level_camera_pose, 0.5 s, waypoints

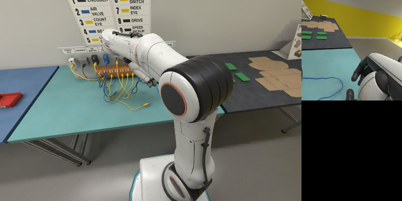R 18 416 529, 18 92 34, 88 0 -48, 12, tips 24 43 155, 25 91 156, 9 61 105, -14 57 93, -30 55 84. Base. Head -8 49. Camera 1407, 0 75 66, 100 0 0
R505604382518592534588500452012t500500500i500500500m500500500r500500500l500500500 B500500500 E500500

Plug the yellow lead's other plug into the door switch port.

R495619364530593522559500419012i501500500 E501500
